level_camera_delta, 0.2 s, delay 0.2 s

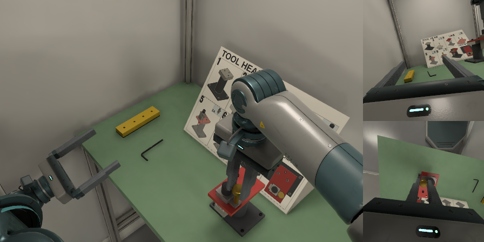R 123 595 418, -1 100 -1, -69 0 72, 25. L -220 689 619, 78 -23 58, 61 10 -79, 128. Base. Camera 788, 0 69 73, 100 0 0

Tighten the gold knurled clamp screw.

R500500500500625499475 L500500500500500500500 B500500500
